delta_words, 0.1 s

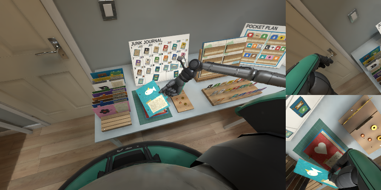R 109 480 343, -88 32 -34, 30 95 12, 0, tips 15 40 124, 17 52 126, 6 45 63, -10 43 56, -22 42 51. L -362 69 241, 0 100 0, 25 0 -97, 96, tips 15 12 123, 21 -106 124, 4 -106 125, -13 -107 122, -28 -104 102. Base. Head -14 54. Camera 576, 1 83 56, 100 -1 0

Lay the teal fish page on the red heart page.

R right 9 down 25 away 6 tipnear 5 cw 5 tipleft 2t502509497i502491497m500500500r500500500l500500500 L right 0 B500500500
